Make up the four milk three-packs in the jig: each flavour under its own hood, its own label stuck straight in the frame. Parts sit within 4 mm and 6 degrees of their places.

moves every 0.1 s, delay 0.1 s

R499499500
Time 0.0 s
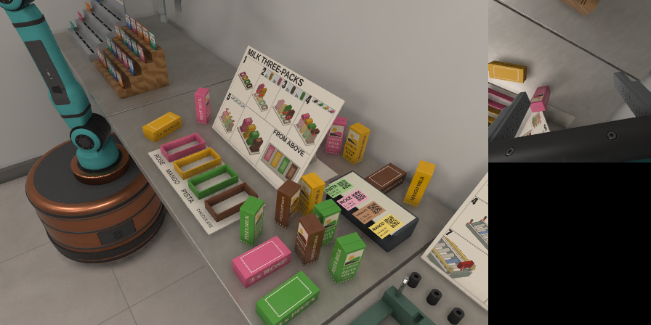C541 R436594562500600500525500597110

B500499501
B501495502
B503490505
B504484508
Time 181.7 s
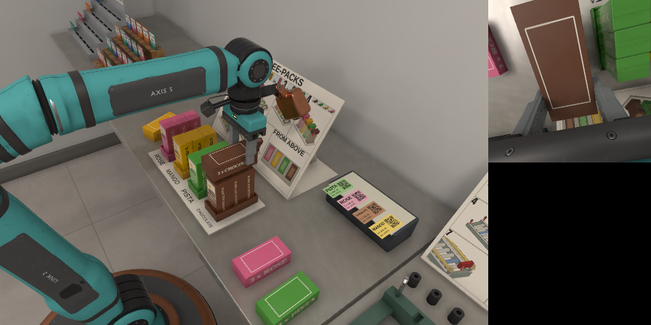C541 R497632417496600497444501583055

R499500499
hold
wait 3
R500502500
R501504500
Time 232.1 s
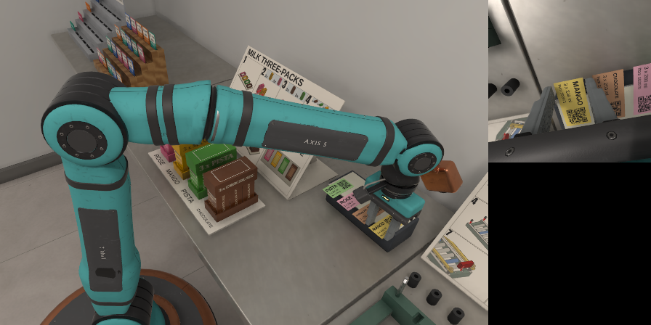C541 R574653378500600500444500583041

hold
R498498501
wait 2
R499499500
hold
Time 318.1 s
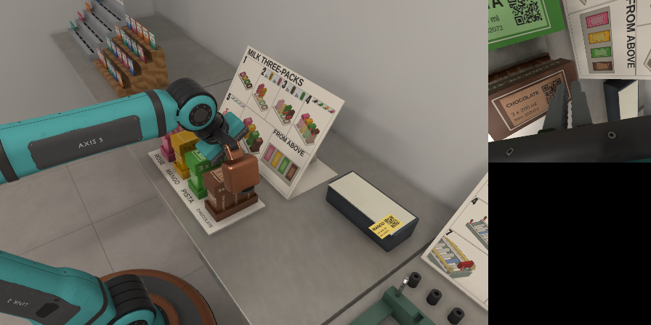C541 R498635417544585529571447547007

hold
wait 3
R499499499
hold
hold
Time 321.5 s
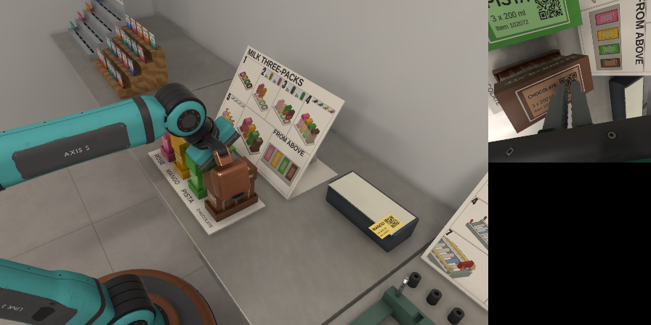C541 R493636414544585529570447547007

R500500500
R500501500
R500503500
R500504500
R500504500
hold
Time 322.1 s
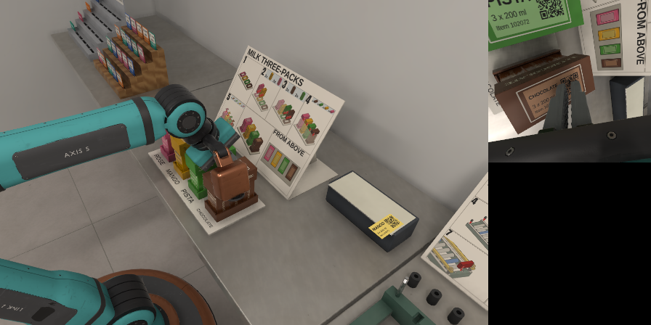C541 R493637414544585529570447547006

hold
hold
R501503501
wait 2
R501498501
R500496501
R496495498
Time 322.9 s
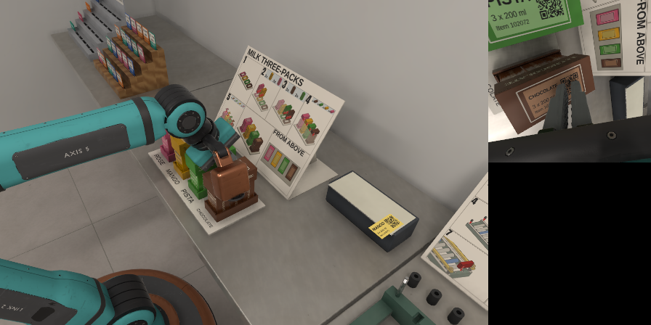C541 R493636414544585529570447547007

R490496493
R486498490
R485500490
R489502493
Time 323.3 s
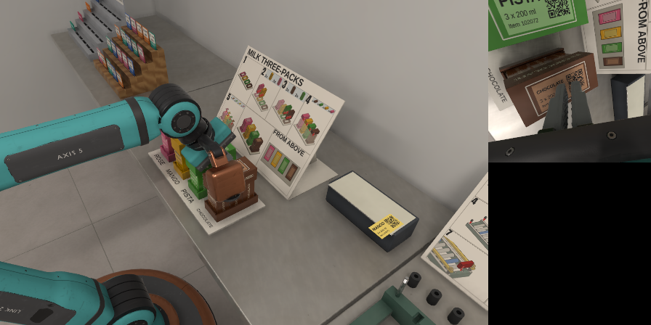C541 R490635412544585529570447547007

R494503496
hold
hold
hold
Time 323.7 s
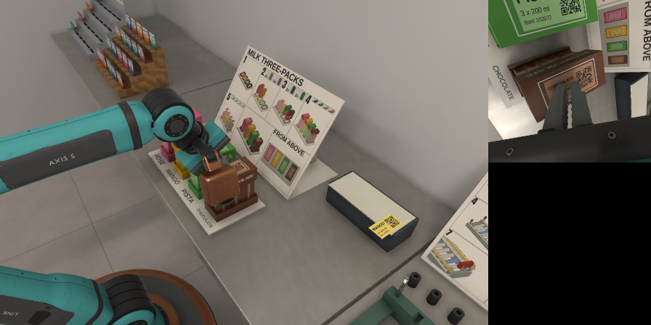C541 R488636410544585529570447547007

R500500500
R500501500
R500503500
R500504500
R501504500
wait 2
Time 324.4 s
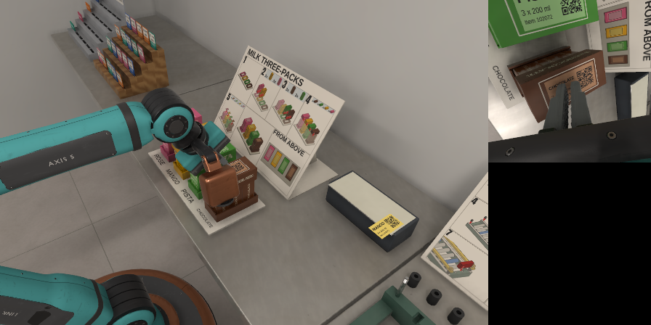C541 R488637410544585530570447547006

hold
R501503501
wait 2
R501494500
R502488500
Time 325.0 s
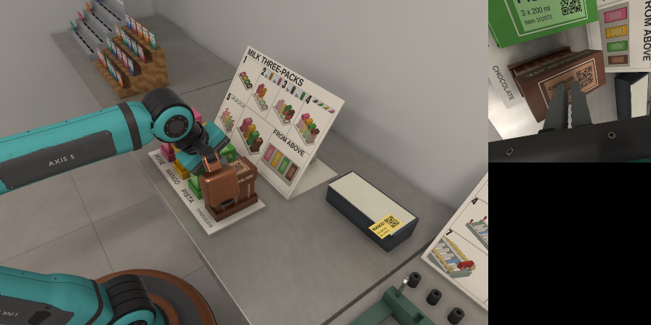C541 R488637410544585529570447547006

R509481495500501498500
R515479491500501497500
R514484491500501497500
hold
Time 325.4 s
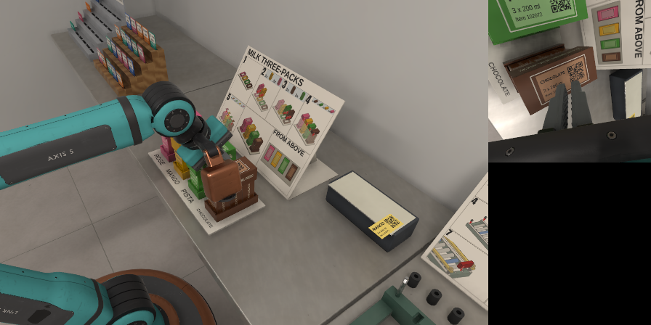C541 R490632409546584529570446547007

hold
hold
hold
R516499491501501496521
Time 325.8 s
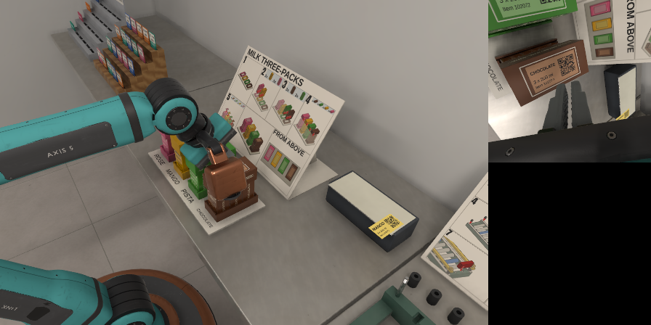C541 R492630408547583529569445547007

R531497482501502493500
R546497475501503490500
R550498473501504489500
R551500472502504488500
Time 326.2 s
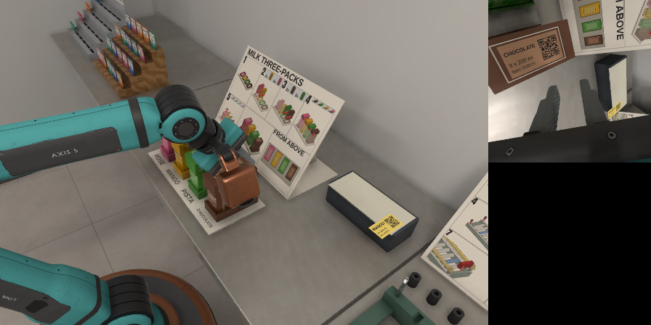C541 R502629403553579529566439545028

R550502471502505488500
R549505472502505488500
R549509474502505488500
R549513476503505487500
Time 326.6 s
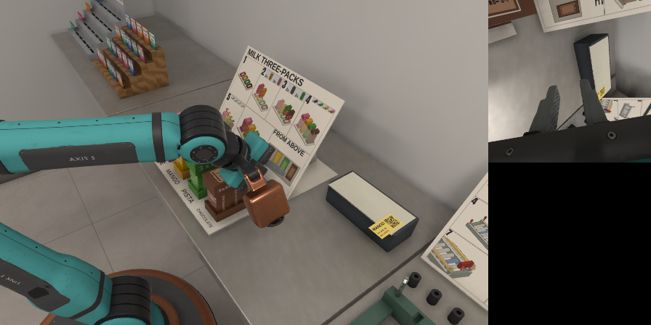C541 R518630394565571528559430540028

R549516477503505487500
R549517478504505486500
R549517479504505487500
R549517478504505487500
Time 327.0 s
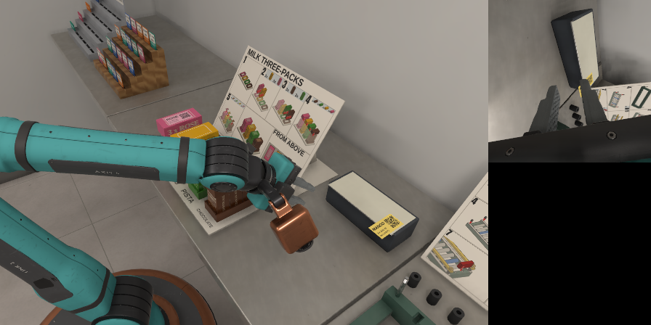C541 R535635386575560528550421534028

R548516478504505487500
R544517480504505488500
R540517483504506489500
R536518485503506491500
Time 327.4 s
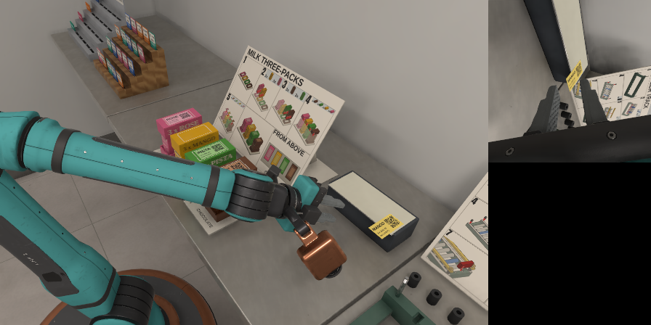C541 R551641380584547527540413528028

R534519487502505493500
R530518490502504494500
R527516494501504495500
R522513496501504495500
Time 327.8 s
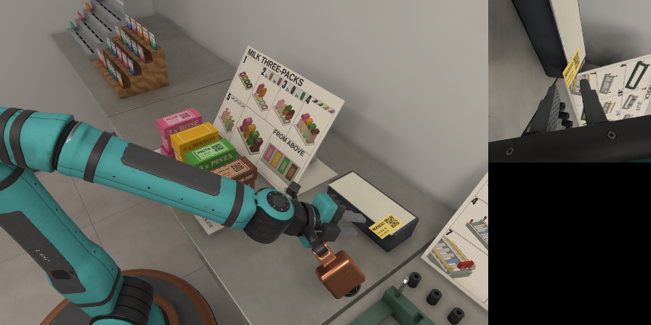C541 R562648376589540523534409523028

R518510497501503496500
R514507499
R512505502
R510503505
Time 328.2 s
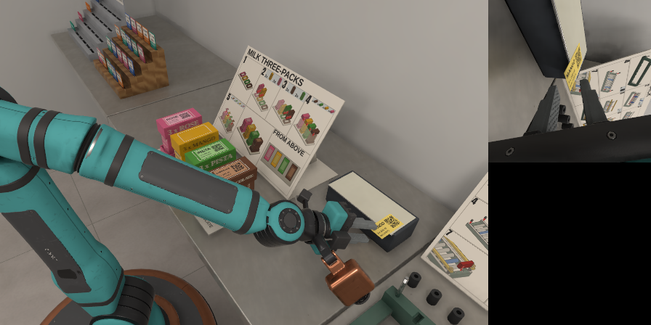C541 R569652375591536521532408521028

R510502506
R509501506
R508500505
R507500504
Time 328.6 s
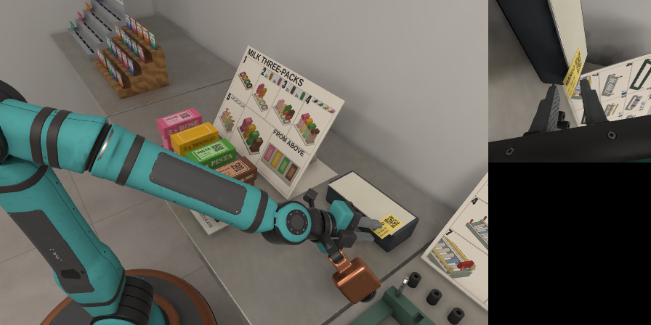C541 R572653377591536521531407521028

R506500503
R505500502
R504500502
hold
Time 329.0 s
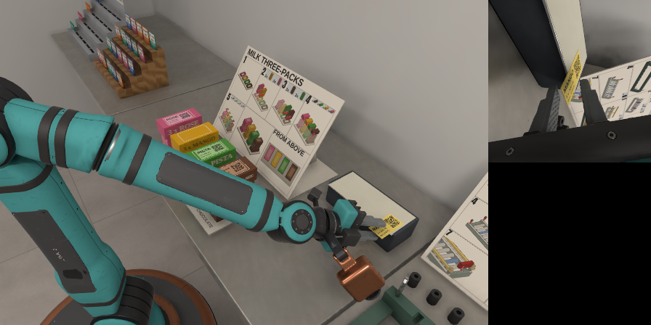C541 R575653378591536521531407521028

R501499501
hold
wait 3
R498498500
hold
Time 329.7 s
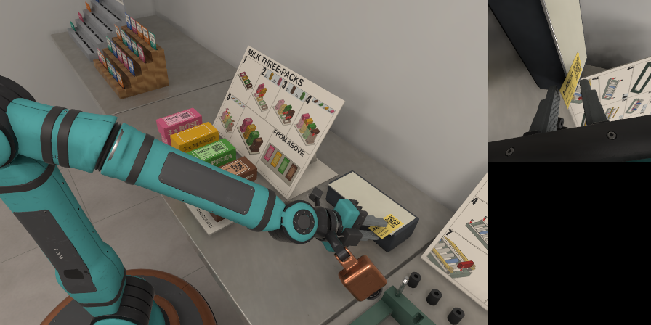C541 R575653379591536521531407521028

hold
hold
R499499500500500500494
hold
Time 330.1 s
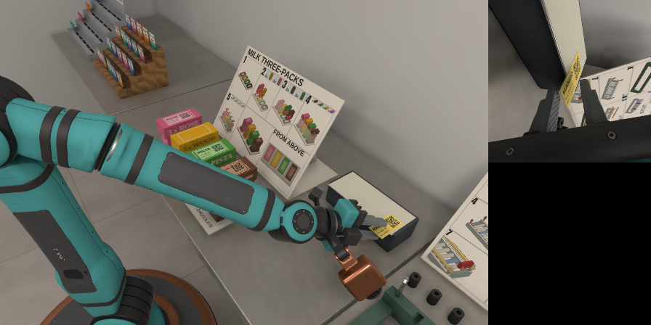C541 R575653379591536521531407521024

R499498499500500500494
hold
R499498499500500499494
R499499500
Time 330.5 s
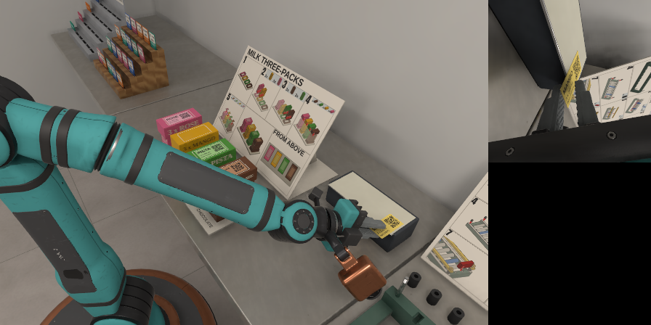C541 R575653378591536521532407521009

R499499500500500500497
hold
R499499500500500500497
hold
